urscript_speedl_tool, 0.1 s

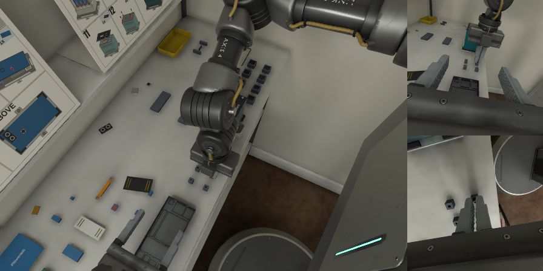R 40 707 303, 0 100 0, 90 0 -44, 5. L -79 602 137, 45 14 88, 89 0 -46, 84. Base. Camera 1585, 2 86 51, 100 -2 0

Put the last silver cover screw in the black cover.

speedl(in_tool([0.008, -0.006, -0.024, 0.00, 0.00, 0.00]), a=5) # right
rq_move(255) # right
speedl(in_tool([0.000, 0.000, 0.000, 0.00, 0.00, 0.00]), a=5) # left
rq_move(61) # left
set_base([0.000, 0.000, 0.00])
